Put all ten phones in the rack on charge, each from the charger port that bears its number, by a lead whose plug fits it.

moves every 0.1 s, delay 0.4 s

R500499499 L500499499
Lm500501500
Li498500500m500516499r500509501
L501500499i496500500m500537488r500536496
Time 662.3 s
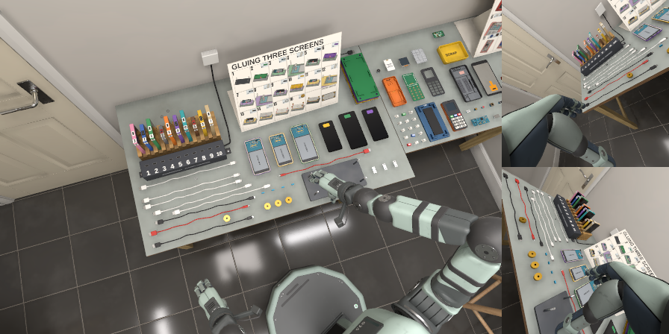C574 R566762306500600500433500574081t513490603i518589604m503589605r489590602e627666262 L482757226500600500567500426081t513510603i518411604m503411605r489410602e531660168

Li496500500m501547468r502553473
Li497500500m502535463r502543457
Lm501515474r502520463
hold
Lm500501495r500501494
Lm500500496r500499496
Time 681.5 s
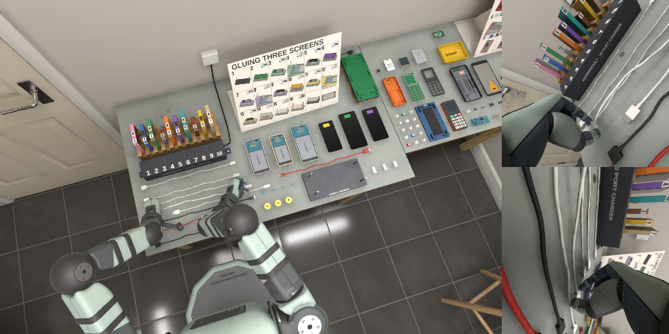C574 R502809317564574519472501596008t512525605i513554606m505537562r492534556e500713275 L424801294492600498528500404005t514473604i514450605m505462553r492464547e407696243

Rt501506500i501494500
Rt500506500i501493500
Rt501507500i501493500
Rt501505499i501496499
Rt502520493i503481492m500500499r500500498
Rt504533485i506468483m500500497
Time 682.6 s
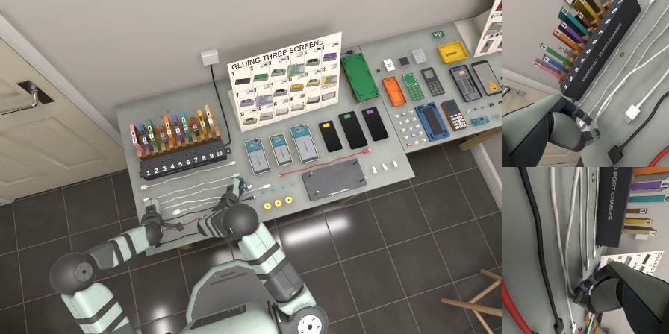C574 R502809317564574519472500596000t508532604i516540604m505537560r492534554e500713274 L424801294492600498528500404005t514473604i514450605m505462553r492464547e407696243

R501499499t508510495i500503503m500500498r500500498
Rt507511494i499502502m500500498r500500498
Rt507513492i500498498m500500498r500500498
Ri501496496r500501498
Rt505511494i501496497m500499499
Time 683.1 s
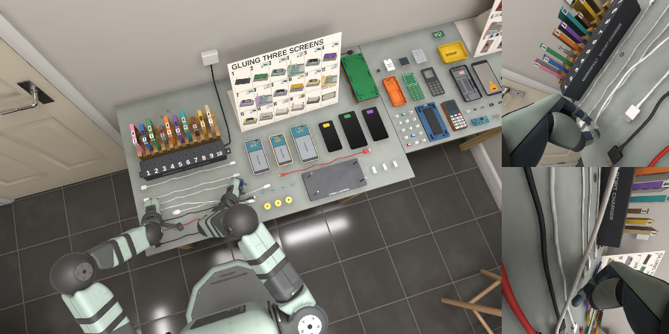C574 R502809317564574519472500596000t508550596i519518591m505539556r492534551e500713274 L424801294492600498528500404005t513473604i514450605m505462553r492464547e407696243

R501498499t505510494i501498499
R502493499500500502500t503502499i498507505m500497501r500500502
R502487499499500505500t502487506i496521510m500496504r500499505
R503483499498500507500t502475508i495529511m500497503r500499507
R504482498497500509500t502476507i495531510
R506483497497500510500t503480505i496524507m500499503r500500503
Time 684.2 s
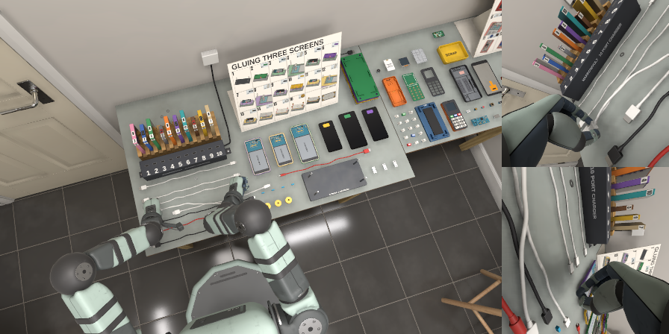C574 R504801316553583516471500596002t510529604i513550605m505537562r492534555e512699276 L424801294492600498528500404005t513473604i514450605m505462553r492464547e407696243

R509493487497500511500
R508495488498500509500
R507497490498500507500
R504498492498500505500
hold
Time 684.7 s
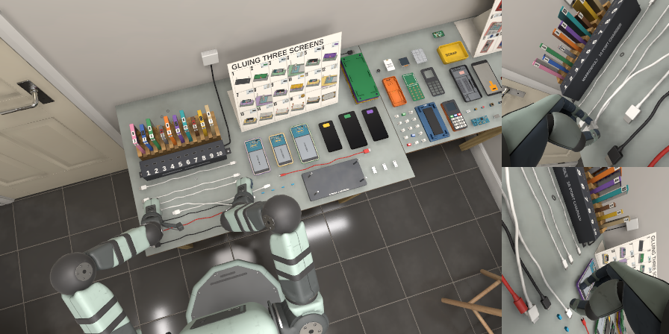C574 R506796312536593511471500596011t512523604i513556606m505537563r492534555e526691276 L424801294492600498528500404005t513473604i514450605m505462553r492464547e407696243

hold
hold
hold
R501500499
hold
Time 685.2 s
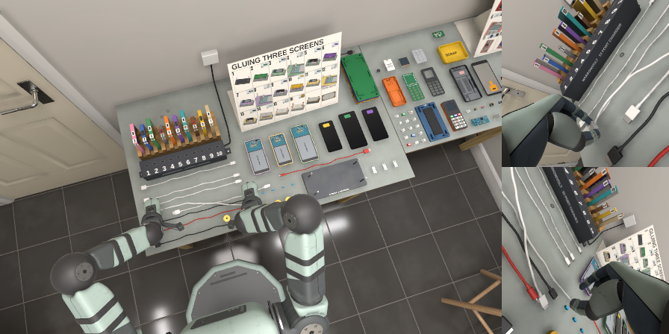C574 R509794308525597507471500596011t512523604i513556606m505537563r492534555e535688276 L425801294492600498528500404005t513473604i514450605m505462553r492464547e407696243

hold
R500499499
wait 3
R500499499
hold
hold
L502500499500500501500
L504500500500500502500
L506501501499500503500
L508501501499500503500
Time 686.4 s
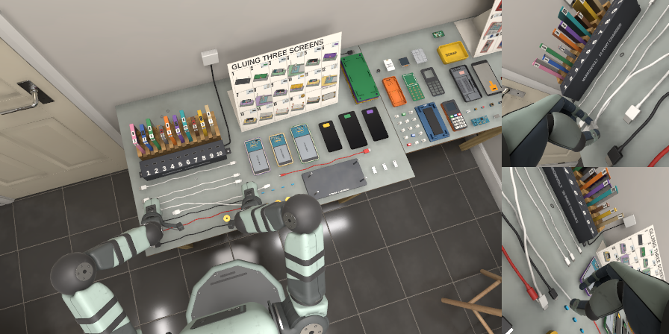C574 R509794308525597507471500596011t512523604i513556606m505537563r492534555e535688276 L425801294492600498528500404005t513473604i514450605m505462553r492464547e407696243

L510501501499500504500
L511501501499500505500
L510501500499500505500
L509501500499500504500
L507501500499500503500
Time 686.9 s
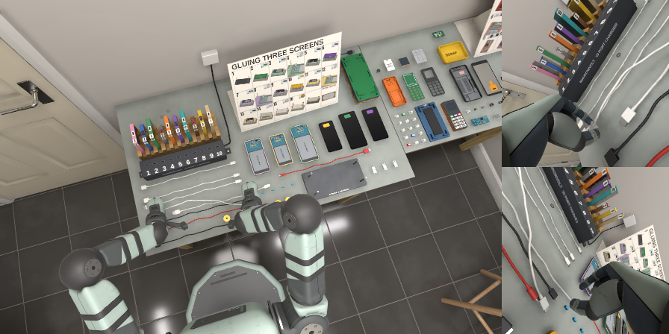C574 R509794308525597507471500596011t512523604i513556606m505537563r492534555e535688276 L427801295487599496528500404005t513473604i514450605m505462553r492464547e413697246

L505500500
L502500500500500501500
hold
hold
hold
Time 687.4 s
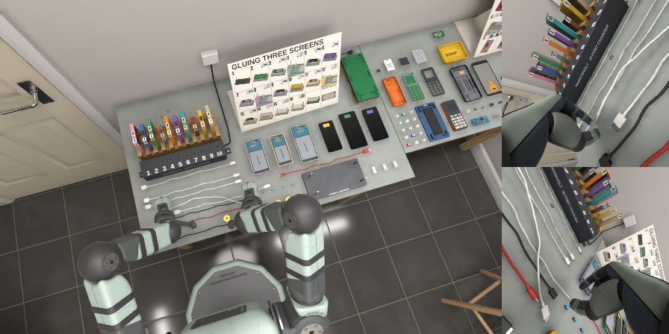C574 R509794308525597507471500596011t512523604i513556606m505537563r492534555e535688276 L431802295481598495528500404005t513473604i514450605m505462553r492464547e420698249

hold
hold
hold
L499499498
hold
L500499499
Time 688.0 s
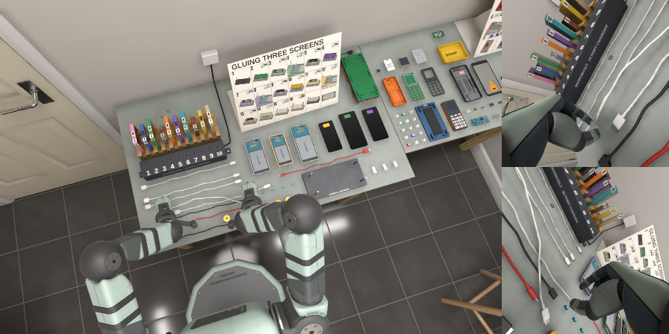C574 R509794308525597507471500596011t512523604i513556606m505537563r492534555e535688276 L431802295480598495528500404005t513473604i514450605m505462553r492464547e421698250

hold
B499500500
B490502500
B476505500
B464507500
B463507500
B472506501
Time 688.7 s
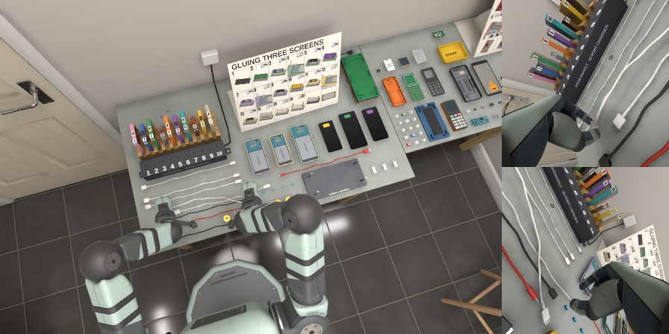C574 R509794308525597507471500596011t512523604i513556606m505537563r492534555e535688275 L431802295480598494528500404005t513473604i514450605m505462553r492464547e421698248

hold
hold
hold
hold
hold
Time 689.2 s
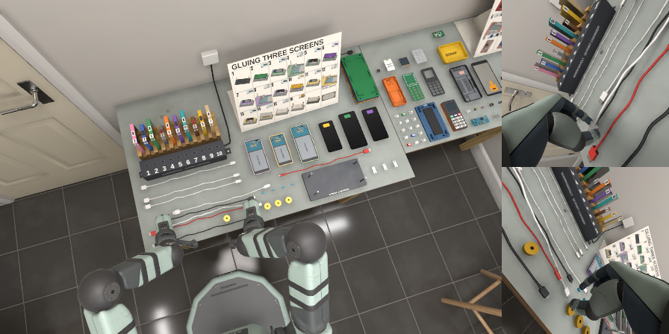C574 R510793291525596508471499596011t512523604i513556606m505537563r492534555e537688261 L433801278480598496528501404005t513473604i514450605m505462553r492464547e422698234

hold
L500498497
hold
hold
hold
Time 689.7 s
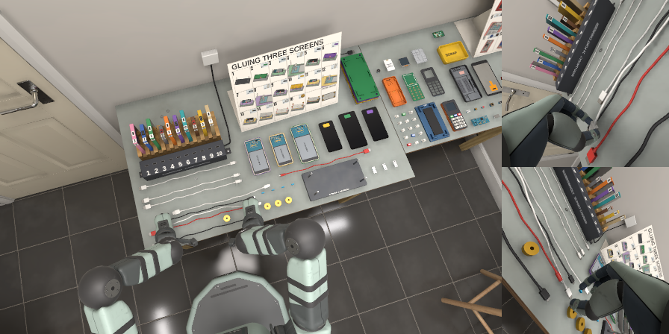C574 R510795293525597507471501596011t512523604i513556606m505537563r492534555e536688261 L432803280480598494528500404005t513473604i514450605m505462553r492464547e422698234

hold
R501500500501500498500
R501501504501501496500i499499499 Lt502491497
R502504508502502494500
R502506510502502492500t500501500
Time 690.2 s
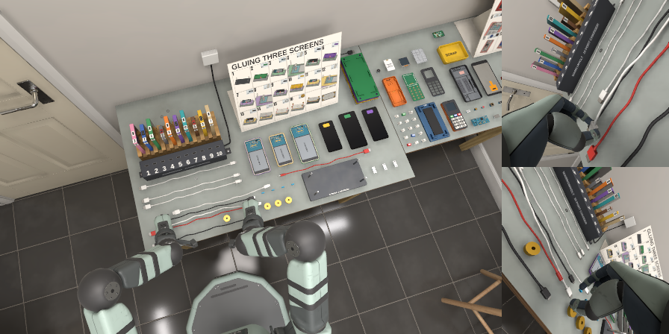C574 R510795293525597507471500596011t512523604i513556606m505537563r492534555e536688261 L432802280480598494528500404005t513473604i514450605m505462553r492464547e422698234

R502507510503502490500
R502508510503503488500
R501509509503503488500t500503500i500498500m500499499
R500510507503503488500t500501500i500501500m500499500
R500511505503503488500t500502500i500499500
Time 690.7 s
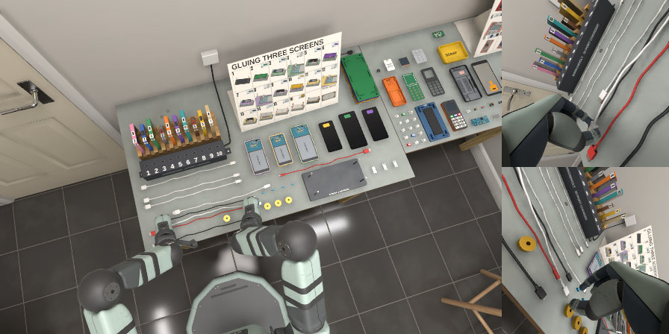C574 R511796296534593509473500596010t512523604i513554605m505537563r492534555e528691262 L432802280480598494528500404005t514473604i514450605m505462553r492464547e422698234

R500512504503502489500t500499500i500501500
R499512502503501489500
R500512501503500490500
R499510500502500492500 Lt500491498
R500508499501500495500
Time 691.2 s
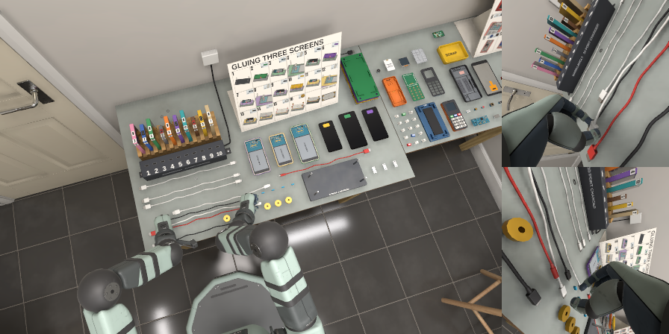C574 R512802301554583511479501598007t513526604i513554605m505536563r492534555e513701261 L432802280480598495528500404005t515473604i514450605m505462553r492464547e422698234

R500504499501500497500
hold
hold
hold
hold
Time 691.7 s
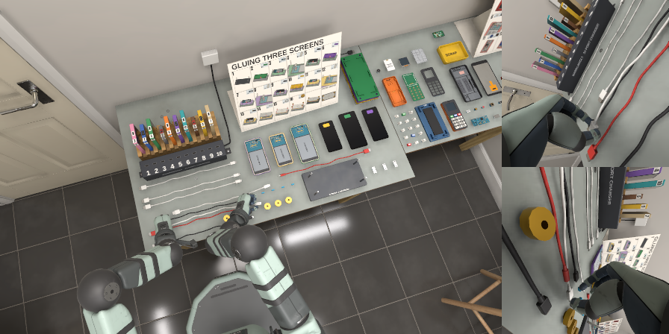C574 R512807302565575514479500598008t513524604i513554605m505536563r492534555e505710260 L432802280480598495528500404005t514474604i514450605m505462553r492464547e422698234

hold
R502500499
hold
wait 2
R501500499
R501501499
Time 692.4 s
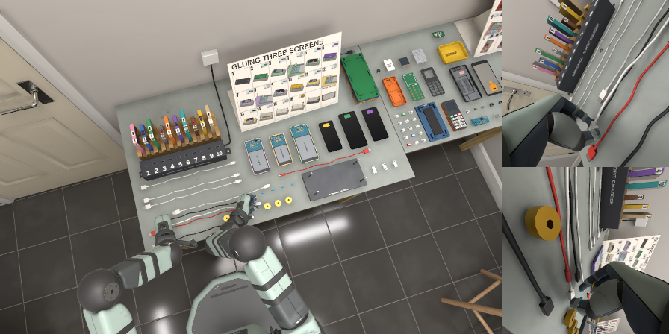C574 R512807302566574514479500598008t513524604i513554605m505536563r492534555e505710260 L432802280480598495528500404005t514474604i514450605m505462553r492464547e422698234

R501502499
R500503498
R500503498
R501503499
R501502500
R501502499
R500502499
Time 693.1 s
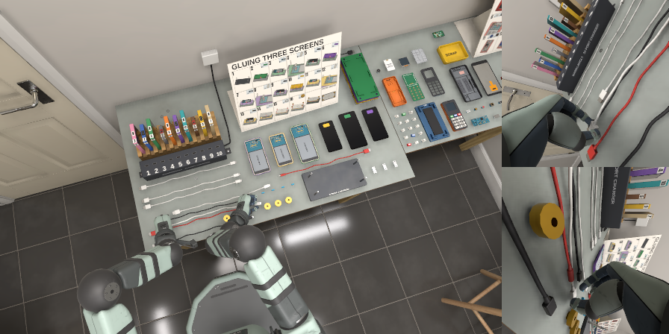C574 R512808301566574514479500598008t513524604i513554605m505536563r492534555e504711260 L432802280480598495528500404005t514474604i514450605m505462553r492464547e422698234

R500503499
Ri500500501
R501499499t501501500i500501501
Rt501506499i500497499m500500499r500500499
Rt501510497i501492497m500500497r500500497
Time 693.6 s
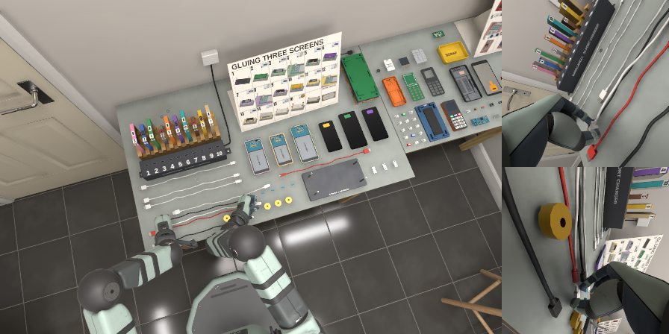C574 R512810301566574514479500598008t512524604i513554605m505536563r492534555e504712261 L432802280480598495528500404005t514474604i514450605m505462553r492464547e422698234

Rt501509497i501491497
Rt501507498m500500497
Rm500500497r500500498
Rt500503500i500498500r500500498
Rt500500501i500500501m500500497r500500498
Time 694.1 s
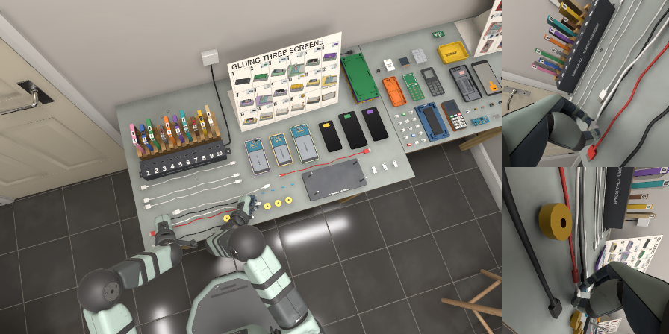C574 R512810302566574514479500598002t513529603i513551604m505536561r492534554e504712261 L432802280480598494528500404005t514474604i514450605m505462553r492464547e422698234

Rr500501498
Rt500502500i500498500m500501499r500501499
Rt500504499i500497499r500501500
Ri500496499m500500501
hold
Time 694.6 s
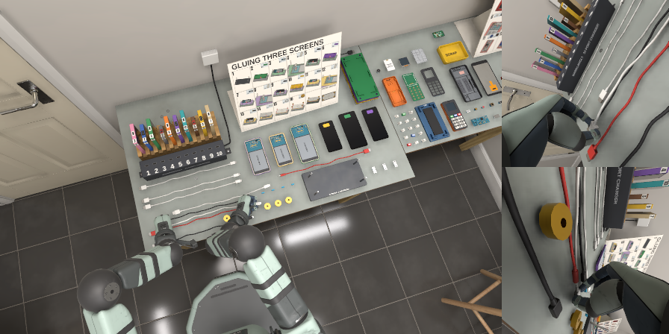C574 R512810302566574514479500598002t513529604i513551605m505536557r492534550e504712261 L432802280480598495528500404005t514474604i514450605m505462553r492464547e422698234

Rr500500501
R501497499t501504499i501496499
R501494499
R501492498r500500499
R500491498
R500491499
R500491500
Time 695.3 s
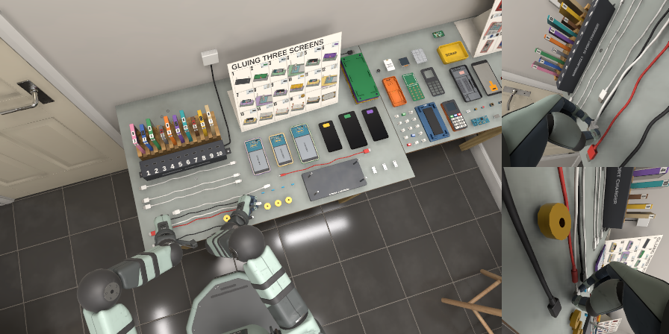C574 R512809301566574514479500598002t513529604i513551605m505537557r492535551e504711260 L432802280480598495528500404005t514474604i514450605m505462553r492464547e422698234

hold
R500497499
hold
hold
Lt500490497
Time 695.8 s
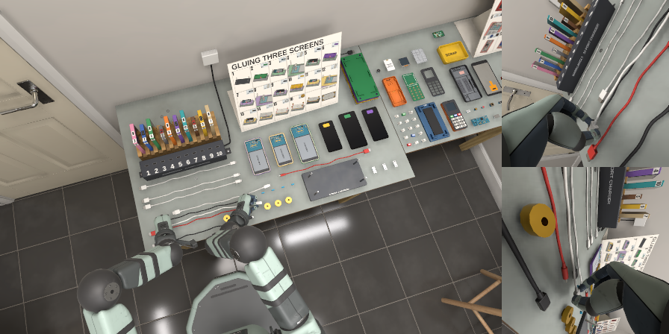C574 R512805302565574514479500598002t513529604i514551605m505537557r492535550e505708260 L432802280480598495528500404005t514474604i514450605m505462553r492464547e422698234

Rt501507498i501493498m500501499
Rm500500498r500500499
Rt501508498i501493498m500500498r500501498
Rm500500498
hold
Rm500501498
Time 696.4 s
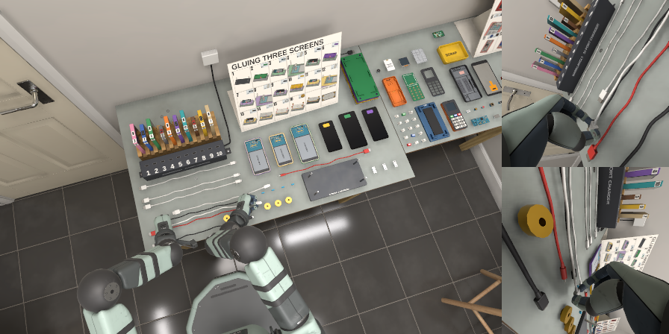C574 R512805301566574514479500598001t513530604i514550605m505537556r492535550e505708260 L432802280480598495528500404005t513473604i514450605m505462553r492464547e422698234

Rt500505499i500496499r500500499
Rt500506498i500494498
Rt499498502i499502502m500499509r500498508
Rt499500502i500500502m500499510
Rt500498500i500501500
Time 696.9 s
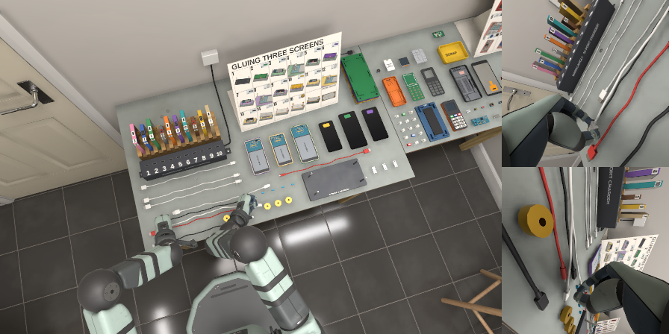C574 R512805301566574514479500598000t514535603i514545604m505537554r492536548e505708260 L432802280480598495528500404005t513473604i514450605m505462553r492464547e422698234

R501500499500501500500t500497500i500501500
R501500498500502500500t500498500i500500499
R501500498500503500500t500495500i500503500
R501501499500503500500t500497500
R501502499500504500500t500494500i499506500
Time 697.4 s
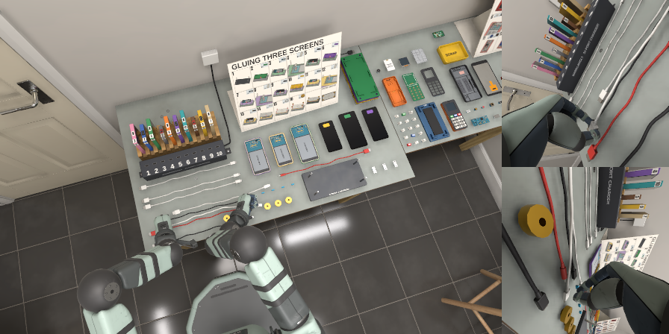C574 R512805301566574514479500598000t513534604i514546605m505537562r492534555e505708260 L432802280480598495528500404005t513473604i514450605m505462553r492464547e422698234

R501502499500505500500t500498500i499502500
R501502499500505500500t500495500i499505500
R501503499500503500500t500495500i499505500
R501503498500502500500
R501503498
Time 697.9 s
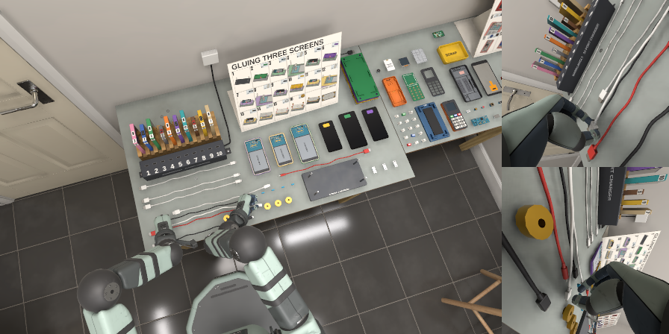C574 R513806301566574511484500599002t513529604i514549605m505537563r492534556e505709260 L432802280480598495528500404005t513473604i514450605m505462553r492464547e422698234

R500502499
R500502499
Ri500501500
hold
hold
